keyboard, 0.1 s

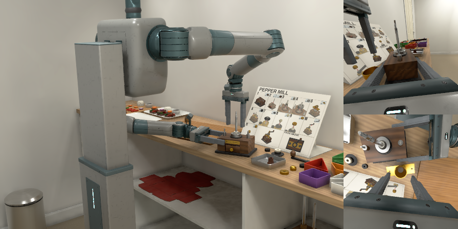R 300 498 1959, 0 100 0, -72 0 70, 74. L 243 549 1862, 87 9 -48, -48 0 -88, 100. Base. Camera 607, -1 22 98, 100 3 0

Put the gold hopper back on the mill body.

R> f6 q3 L> x10
